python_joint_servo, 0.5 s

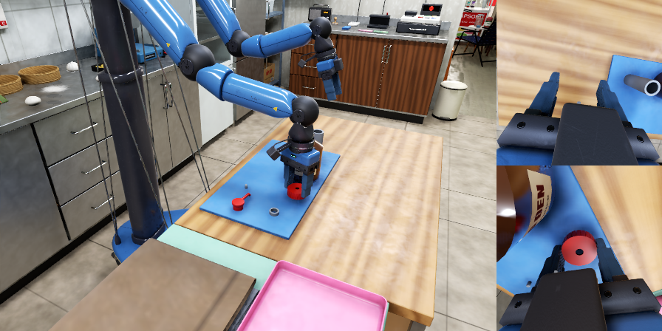R joints 9 39 43 0 -82 -70, 641 -307 42, 1 0 -100, 87 -49 1, 51. L joints -10 31 80 0 -91 0, 678 110 183, 34 -6 -94, -18 -98 0, 60. Torso joints 801. Base. Camera 764 -1118 578, -27 82 -50, 95 32 1
right.servo_j([0.163, 0.678, 0.756, 0.002, -1.424, -1.217])
right.gripper.move(0.051)
left.servo_j([-0.172, 0.546, 1.388, 0.005, -1.582, -0.003])
left.gripper.move(0.060)
torso.move(0.801)
base.move(0.000, 0.000, 0.000)

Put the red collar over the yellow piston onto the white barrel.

right.servo_j([0.123, 0.650, 1.092, -0.018, -1.693, -1.501])
right.gripper.move(0.042)
left.servo_j([-0.173, 0.546, 1.387, 0.005, -1.581, -0.003])
